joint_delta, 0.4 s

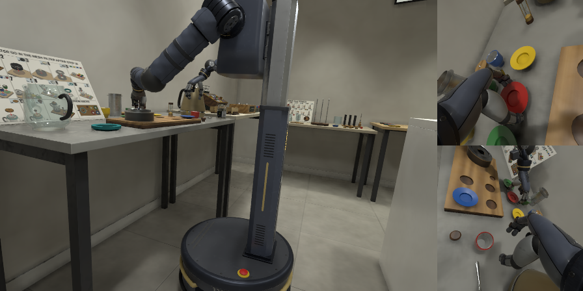R joints 55 89 -72 125 92 -41 -19, 400 -300 934, 0 0 -100, 65 76 0, 51, tips 15 14 124, 24 79 125, 6 80 125, -10 40 66, -22 39 59. L joints 45 6 -50 72 44 -62 -12, 591 -58 828, 0 -1 -100, -58 82 -1, 73, tips 15 -3 125, 24 -91 125, 6 -91 125, -10 -41 57, -22 -41 51. Torso joints 712. Base. Camera -228 1029 931, 32 -93 -19, -94 -34 7

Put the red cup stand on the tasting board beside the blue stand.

R500501500502498500502501t500500500i500500500m500500500r500500500l500500500 L483535504628475434574485t501489500i500505500m500506500r500498499l500500500
